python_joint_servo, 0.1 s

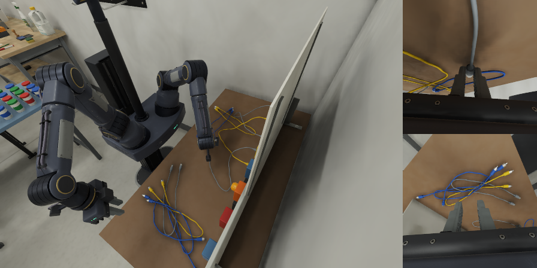R joints -12 14 -61 88 16 75 -107, 381 -458 1059, 16 24 -96, -83 56 0, 25. L joints -30 67 -3 86 -34 78 170, 401 85 829, -29 58 -76, -89 -45 0, 13. Torso joints 512. Base. Camera 753 -469 1652, -39 53 -76, 85 53 -6
right.servo_j([-0.209, 0.240, -1.064, 1.534, 0.272, 1.308, -1.873])
right.gripper.move(0.025)
left.servo_j([-0.516, 1.162, -0.060, 1.504, -0.587, 1.368, 2.970])
left.gripper.move(0.013)
torso.move(0.512)
base.move(0.000, 0.000, 0.000)

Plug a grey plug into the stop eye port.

right.servo_j([-0.209, 0.240, -1.064, 1.535, 0.272, 1.306, -1.874])
left.servo_j([-0.605, 1.082, -0.171, 1.538, -0.524, 1.372, 2.851])
left.gripper.move(0.000)
